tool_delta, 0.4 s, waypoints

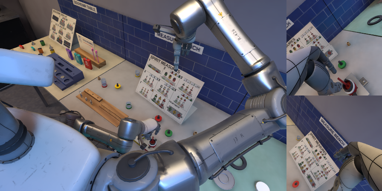R 145 392 589, 0 100 0, 35 0 93, 104, tips 9 -10 133, 25 112 135, 7 113 135, -11 113 131. L 55 770 459, 9 99 11, -77 14 -63, 14, tips 15 -29 134, 16 -72 136, 7 -47 80, -11 -44 71. Base. Camera 892, 0 72 70, 100 -1 0

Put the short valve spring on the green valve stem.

R500500500t500500500 L426512474498500500499t500500500i500500500m500500500r500500499 B500500500
